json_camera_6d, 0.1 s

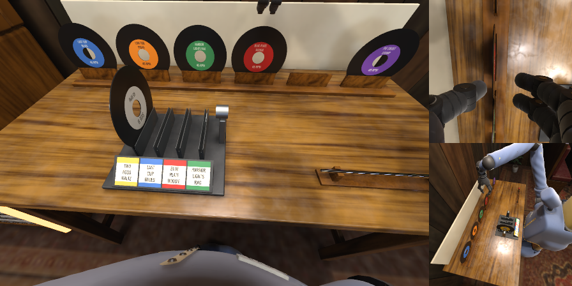R 132 -360 412, 0 65 76, -10 76 -64, 35, tips 0 -30 177, 15 28 178, -15 28 178. Base. Head 8 50. Camera 1117, 0 -64 -77
{"arm": {"position": [0.132, -0.360, 0.412], "rotation": [0.995, 0.078, -0.066, -0.102, 0.758, -0.645], "gripper": 0.035, "thumb": [0.000, -0.030, 0.177], "index": [0.015, 0.028, 0.178], "middle": [-0.015, 0.028, 0.178]}, "base": [0.000, 0.000, 0.000], "head": [0.141, 0.871]}

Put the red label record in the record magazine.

{"arm": {"position": [0.142, -0.357, 0.432], "rotation": [0.997, 0.056, -0.054, -0.078, 0.766, -0.638], "gripper": 0.035, "thumb": [0.000, -0.029, 0.176], "index": [0.015, 0.028, 0.178], "middle": [-0.015, 0.028, 0.178]}, "base": [0.000, 0.000, 0.000], "head": [0.141, 0.870]}
